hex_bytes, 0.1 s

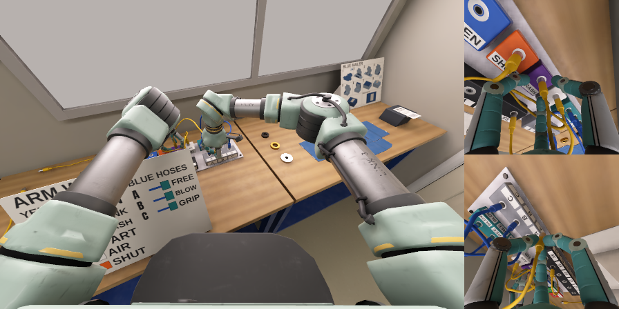R -69 462 455, -6 98 18, -63 11 -77, 7, tips 0 -13 143, 9 6 142, -9 5 142. L -278 515 558, 14 98 13, -33 -8 94, 42, tips 0 27 146, 26 -15 147, -26 -16 147. Base. Head 0 46. Camera 577, 0 72 69, 100 0 0

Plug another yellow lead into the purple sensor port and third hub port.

800800800800800800DE58008008008008008008008008007F48037D2800800800AD88008008007F3800802800800800800800800800800
